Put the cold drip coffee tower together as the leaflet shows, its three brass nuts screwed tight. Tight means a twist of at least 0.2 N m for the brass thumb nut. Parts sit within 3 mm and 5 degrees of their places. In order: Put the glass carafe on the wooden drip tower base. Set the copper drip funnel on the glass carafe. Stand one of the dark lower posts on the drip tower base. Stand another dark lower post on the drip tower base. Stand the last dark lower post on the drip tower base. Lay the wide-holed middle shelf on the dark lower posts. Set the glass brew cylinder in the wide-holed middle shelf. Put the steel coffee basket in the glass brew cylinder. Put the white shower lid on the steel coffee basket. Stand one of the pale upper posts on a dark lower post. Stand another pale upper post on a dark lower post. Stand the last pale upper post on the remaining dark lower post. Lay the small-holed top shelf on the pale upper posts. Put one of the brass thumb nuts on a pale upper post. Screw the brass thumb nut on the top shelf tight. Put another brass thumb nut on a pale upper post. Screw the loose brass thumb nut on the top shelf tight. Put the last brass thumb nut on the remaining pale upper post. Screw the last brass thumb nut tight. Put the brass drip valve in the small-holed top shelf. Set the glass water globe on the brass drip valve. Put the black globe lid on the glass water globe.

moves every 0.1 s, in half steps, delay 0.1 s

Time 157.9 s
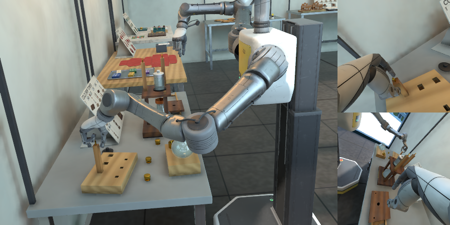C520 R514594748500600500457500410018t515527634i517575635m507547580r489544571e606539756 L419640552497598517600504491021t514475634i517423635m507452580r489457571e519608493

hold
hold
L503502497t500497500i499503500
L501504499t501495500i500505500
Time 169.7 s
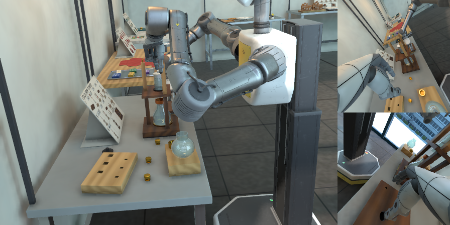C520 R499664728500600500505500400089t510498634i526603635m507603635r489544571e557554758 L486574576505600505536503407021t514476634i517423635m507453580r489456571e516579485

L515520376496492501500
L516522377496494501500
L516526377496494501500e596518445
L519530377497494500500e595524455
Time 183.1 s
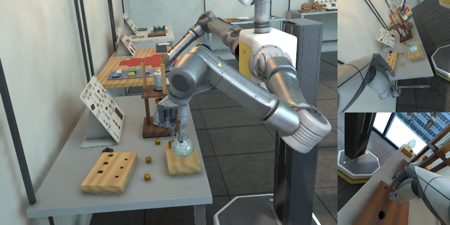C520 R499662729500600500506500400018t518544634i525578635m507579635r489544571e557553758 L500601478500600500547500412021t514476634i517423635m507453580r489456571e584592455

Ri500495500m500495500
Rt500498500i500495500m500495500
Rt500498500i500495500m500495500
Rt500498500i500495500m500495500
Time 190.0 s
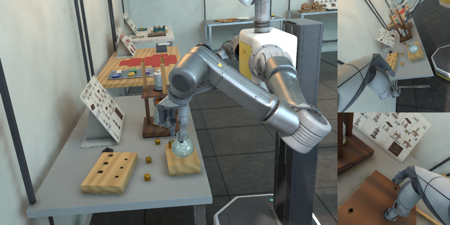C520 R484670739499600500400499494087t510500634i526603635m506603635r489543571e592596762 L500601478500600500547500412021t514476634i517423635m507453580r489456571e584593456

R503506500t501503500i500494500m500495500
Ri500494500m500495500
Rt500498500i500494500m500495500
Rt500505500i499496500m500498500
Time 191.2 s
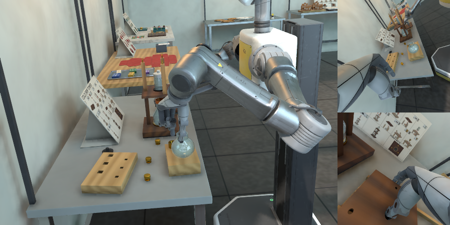C520 R485671739499600500400499494076t511504634i526596635m507596635r489544565e593597762 L500601478500600500547500412021t514476634i517423635m507453580r489456571e584593456

R501494501t502539495r500501497
R500488500t502539495r500501497
R501478499t502539495r500501498
R503470500t502539495
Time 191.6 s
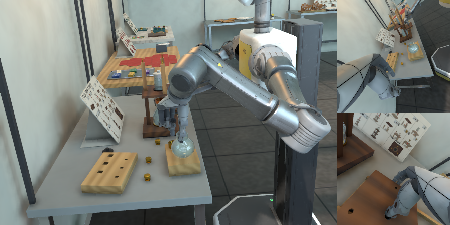C520 R484670739499600500400499495076t511505634i526596635m507597635r489545562e593596762 L500601478500600500547500412021t514476634i517423635m507453580r489456571e584593456

R503464500t502539495r500502499
R501464499t502539495
R500468500t502539495
R501478499t502539495
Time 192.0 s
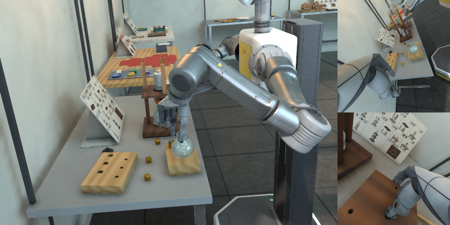C520 R485663739499600500400499494076t511505634i526596635m507597635r489547560e593590764 L500601478500600500547500412021t514476634i517423635m507453580r489456571e584593456

R503490500t502539495
Rt502539495
R501496501t502539495
Rt502539495i499480499
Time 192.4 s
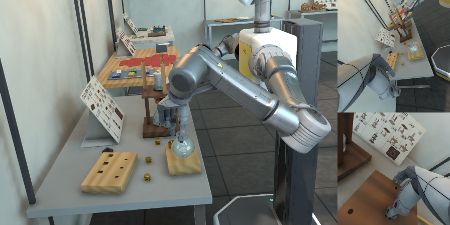C520 R485662739499600500400499494076t511505634i526596635m507597635r489547560e593588764 L500601478500600500547500412021t514476634i517423635m507453580r489456571e584593456

Rt502539495
R503494500t502539495
R503478500t502539495
R501456499t502539495
R503434497t502539495
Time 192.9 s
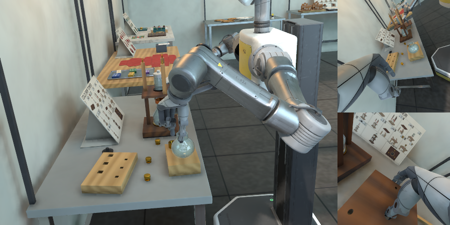C520 R485660739499600500400499494076t511505634i527596635m507597635r489547560e593586764 L500601478500600500547500412021t514476634i517423635m507453580r489456571e584593456

R506420497t502539495
R507400493500500497500t502539495e500408500
R507386487t502539495e509422497
R510378482t502539495
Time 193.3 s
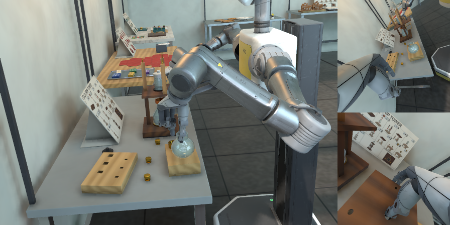C520 R485643739499600500400499495076t511505634i527596635m507597635r489547560e593571765 L500601478500600500547500412021t514476634i517423635m507453580r489456571e584593456

R512374481t502539495
R512370478t502539495
R512372475t503539495
R512372469t503539495
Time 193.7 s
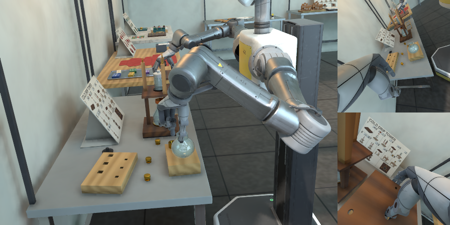C520 R487617734499600500400499495076t511505634i527596635m507597635r489547560e597566764 L500601478500600500547500412021t514476634i517423635m507453580r489456571e584593455

R511374465t503539495e479468498
R510376458499502499500t503539495e472456496
R507380452t503539495e466446493
R500384442t503539495
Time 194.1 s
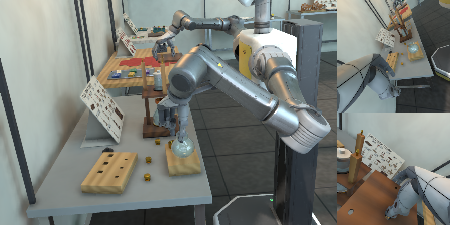C520 R489590727499600499400499495076t511505634i527596635m507597635r489547560e594561764 L500601478500600500547500412021t514476634i517423635m507453580r489456571e584593456

R492394433t503539495
R484414425501502499500t503539495
R475438419t503539495
R464462410500502500500t503539495
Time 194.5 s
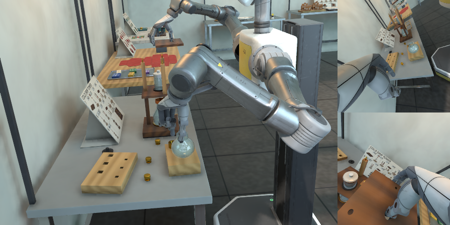C520 R487569713500600500400500496076t511505634i527596635m507597635r489547560e585545760 L500601478500600500547500412021t514476634i517423635m507453580r489456571e584593456

R456482401497502500500t503539495
R451500395497502500500t503539495
R451514395499502501500t503539495e432420434
R456524407t503539495
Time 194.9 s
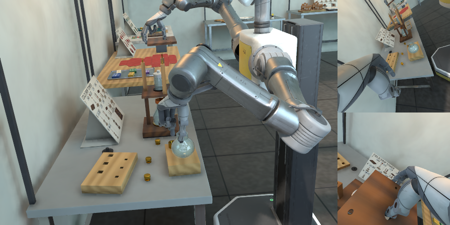C520 R478565692501600500400501498076t511505634i527596635m507597635r489547560e572524749 L500601478500600500547500412021t514476634i517423635m507453580r489456571e584593456

R463528423497502503500t503539495
R473526443t503539495
R483528461t503539495
R493532481t503539495
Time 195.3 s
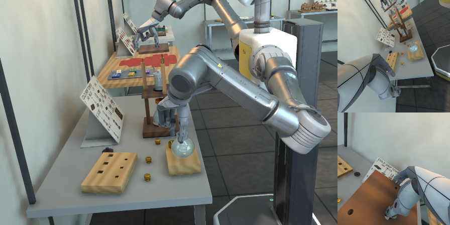C520 R469571674500600500400500499076t511505634i527596635m507597635r489547560e560513737 L500601477500600500547500412021t514476634i517423635m507453580r489456571e584593456

R500532497t503539495
R501518504t503539495
R501506504t503539495
Rt503539495
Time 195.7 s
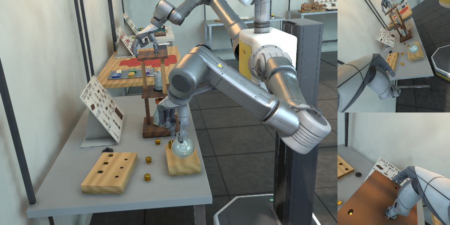C520 R468577671500600499400500499076t511505634i527596635m507597635r489547560e557513735 L500601477500600500547500412021t514476634i517423635m507453580r489456571e584593456

Rt504539495m499482498
Rt504539495
Rt504539495
R504498504t504539495
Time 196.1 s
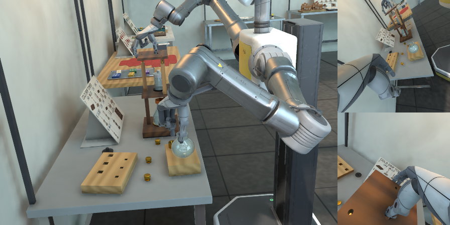C520 R468577671500600499400500499076t511505634i527596635m507597635r489547560e557513735 L500601477500600500547500412021t514476634i517423635m507453580r489456571e584593456

R503498506t504539495
Rt504539495
Rt504539495
Rt504539495
Rt504539495
R504498502501500499500t504539495
R504502502t504539495
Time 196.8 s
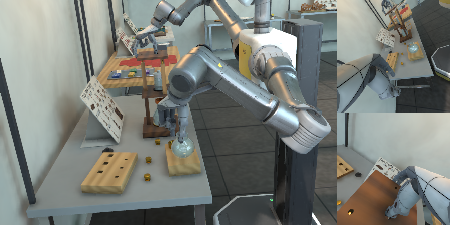C520 R468577671500600499400500499076t511505634i527596635m507597635r489547560e557513735 L500601477500600500547500412021t514476634i517423635m507453580r489456571e584593456

R504506502t504539495
R504508502t504539495
R503510503t504539495
R503512503t504539495
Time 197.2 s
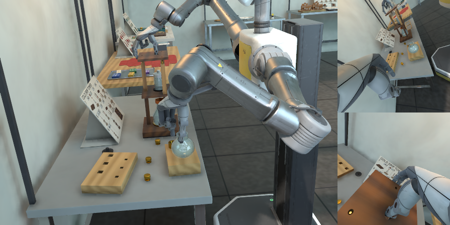C520 R468579671500600500400500499076t511505634i527596635m507597635r489547560e557513735 L500601477500600500547500412021t514476634i517423635m507453580r489456571e584593456

R504516502t504539495
R504520502t504539495
R503518503t504539495
R503512503t504539495
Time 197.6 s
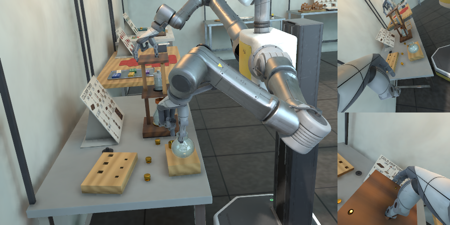C520 R468582671500600500400500499076t511505634i527596635m507597635r489547560e556514735 L500601477500600500547500412021t514476634i517423635m507453580r489456571e584593456

R501506501t504539495
Rt504539495
Rt504539495
Rt504539495
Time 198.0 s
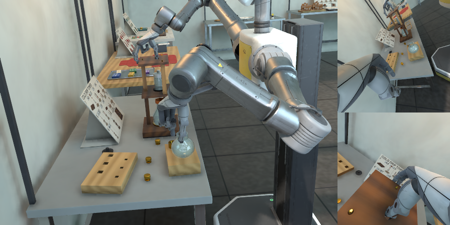C520 R468584671500600500400500499076t511505634i527596635m507597635r489547560e556514735 L500601477500600500547500412021t514476634i517423635m507453580r489456571e584593456

Rt504539495
Rt504539495 Lt500501500i500498500m500500501
Rt504539495 Lt499508502i501490502m500499510
Rt504539495 Lt497520502i502481502m499485537
Rt504539495 Lt496526500i506471500m499462550
Rt504539495 Lt496526497i508476498m500440541
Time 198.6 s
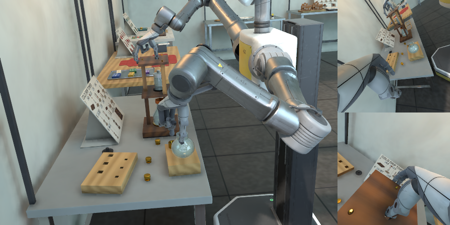C520 R468584671500600500400500499076t511505634i527596635m507597635r489547560e555514735 L500601477500600500547500412035t513484636i517413637m506452594r489456571e584593456

Rt504539495 Li507485497m501456519
Rt505539495 Lm501473502
Rt505539495 Lm501488499
Rt505539495 Lm501492500
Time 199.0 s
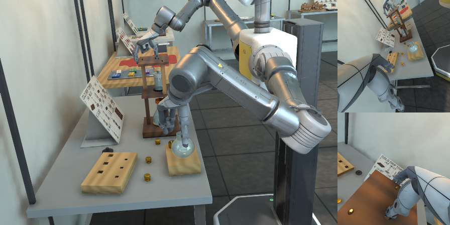C520 R468584671500600500400500499076t511505634i527596635m507597635r489547560e555514735 L500601477500600500547500412099t509509633i525391636m506396635r489456571e584593456

Rt505539495
Rt505539495
Rt502520499i499490500m499491499
R503498503t500499500i500499500m500499500
R503496503i500501500m500501500
hold
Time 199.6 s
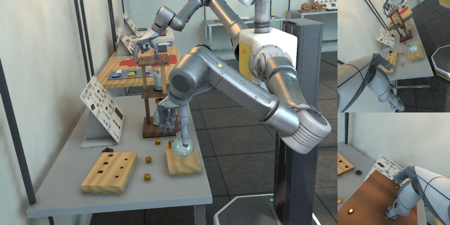C520 R468584671500600500400500499077t511503634i527596635m507597635r489547560e556514735 L500601477500600500547500412104t509510633i526392636m507388635r489456571e584593456

Rt500501500i500501500m500501500
Rt500500501i500501500m500501500
R503488503t499496500i500505500m500505500e497504500
R503470503t499496500i499506500m500506500r500498505
R507460507t500498499i499504500m500504500
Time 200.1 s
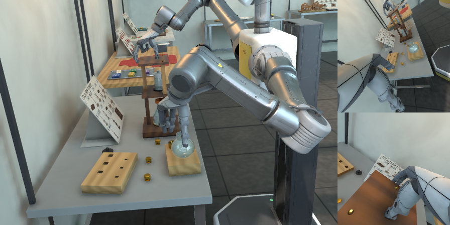C520 R468583671500600500400500499083t510501634i527599635m507600635r489547560e556514735 L500601477500600500547500412104t509510633i526392636m507388635r489456571e584593456

R512458516501496501500m500501500r500499506
R522462532501494501500r500499506
R531468550500492500500r500499505
R542476570499488499500r500499504
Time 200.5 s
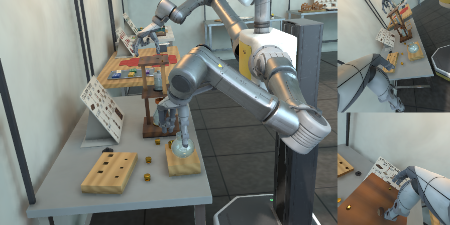C520 R470575675499600500400499497089t510499633i526604635m507604635r489545567e561515739 L500601477500600500547500412104t509510633i526392636m507388635r489456571e584593456

R547486590501486499500
R544500602501484499500
R537514606501482499500
R528530608501480499500
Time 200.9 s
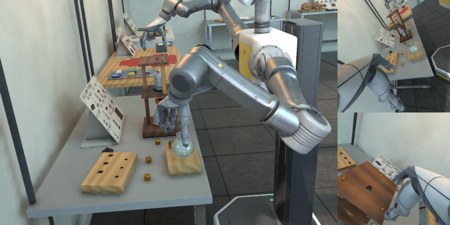C520 R479572692499600500401499487089t510499633i526604635m507604635r489544571e575529752 L500601478500600500547500412104t509510633i526392636m507388635r489456571e584593456

R522546608501480499500
R524560601501482499500e550580530
R530568596501484499500e550574521
R534570589501486499500
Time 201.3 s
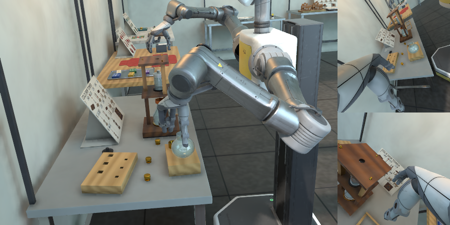C520 R484581715499600500404499472089t510499633i526604635m507604635r489544571e586549762 L500601478500600500547500412104t509510633i526392636m507388635r489456571e584593456

R537568580500488500500
R535562569500488500500
R531554556501490499500
R523538539501492499500
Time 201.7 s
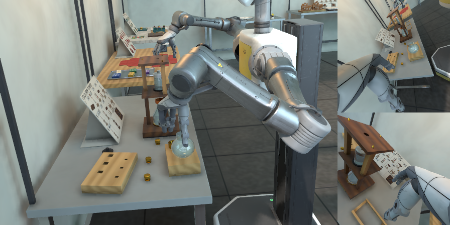C520 R492596732499600499407499462089t510499633i526604635m507604635r489544571e598566764 L500601478500600500547500412104t509510633i526392636m507388635r489456571e584593456

R511516517
hold
hold
hold
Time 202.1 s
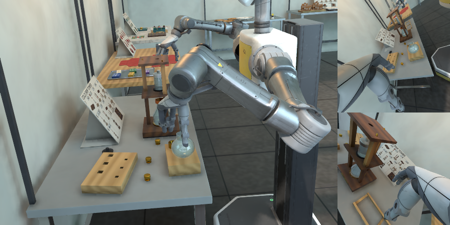C520 R495601737500600500409500459089t510499633i526604635m507604635r489544571e601570764 L500601478500600500547500412104t509510633i526392636m507388635r489456571e584593456

R503498500
hold
R503498497
R503498497
hold
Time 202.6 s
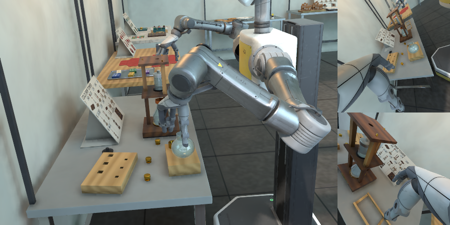C520 R495601737500600500409500459089t510499633i526604635m507604635r489544571e601570764 L500601478500600500547500412104t509510633i526392636m507388635r489456571e584593456

hold
B500498501
B500491506
B501480514
B501470521
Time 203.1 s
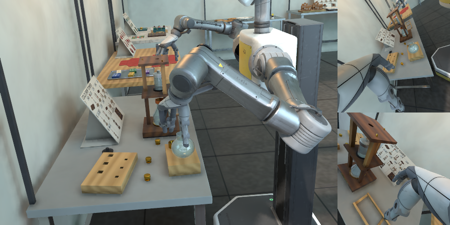C520 R494600737500600500409500459089t510499633i526604635m507604635r489544571e600570766 L501601478500600501548501412104t509510633i526392636m507388635r489456571e585593457

B502460527
B503452532
B503445538
B503440542
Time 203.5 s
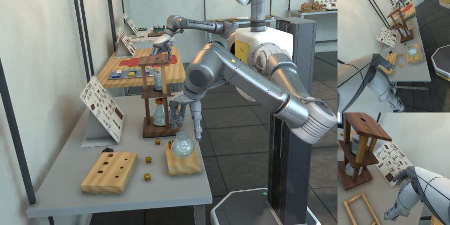C520 R483601745500600500412500452089t510499633i526604635m507604635r489544571e586570781 L510601487500600500554500416104t509510633i526392636m507388635r489456571e595593472

B504436544
B505432546
B505431548
B504433547
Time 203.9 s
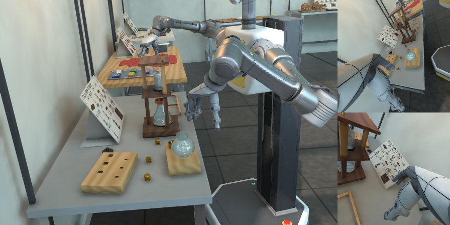C520 R463600754500600500420500440089t510499633i526604635m507604635r489544571e561570804 L524601502500600500565501424104t509510633i526392636m507388635r489456571e611593499

B504436544
B504440541
B503445538
B502452533
